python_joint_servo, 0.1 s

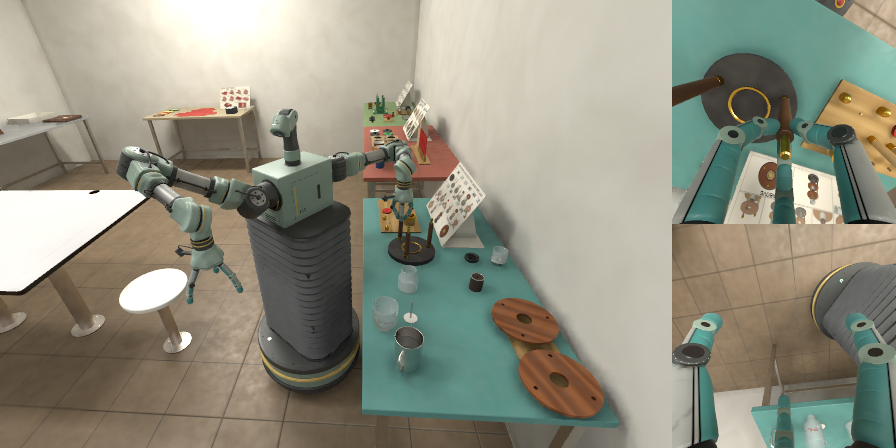R joints 38 133 -48 138 -90 78 81, 172 -471 219, 0 0 -100, 0 100 0, 142, tips 0 -82 147, 71 41 147, -71 41 147. L joints 92 81 -88 137 -124 113 -159, 307 357 146, 0 0 -100, -100 -3 0, 14, tips 0 16 146, 12 -7 146, -14 -7 146. Torso joints 258. Base. Camera 981 -751 867, -61 62 -50, 73 68 -4
right.servo_j([0.663, 2.321, -0.839, 2.402, -1.564, 1.359, 1.407])
right.gripper.move(0.142)
right.move_thumb(0.000, -0.082, 0.147)
right.move_index(0.071, 0.041, 0.147)
right.move_middle(-0.071, 0.041, 0.147)
left.servo_j([1.614, 1.414, -1.537, 2.395, -2.156, 1.973, -2.772])
left.gripper.move(0.014)
left.move_thumb(0.000, 0.016, 0.146)
left.move_index(0.012, -0.007, 0.146)
left.move_middle(-0.014, -0.007, 0.146)
torso.move(0.258)
base.move(0.000, 0.000, 0.000)

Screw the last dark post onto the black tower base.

right.servo_j([0.663, 2.321, -0.838, 2.402, -1.564, 1.359, 1.408])
left.servo_j([1.614, 1.415, -1.537, 2.393, -2.158, 1.974, -2.771])
left.gripper.move(0.000)
left.move_thumb(0.000, 0.012, 0.145)
left.move_index(0.007, -0.004, 0.144)
left.move_middle(-0.008, -0.004, 0.144)
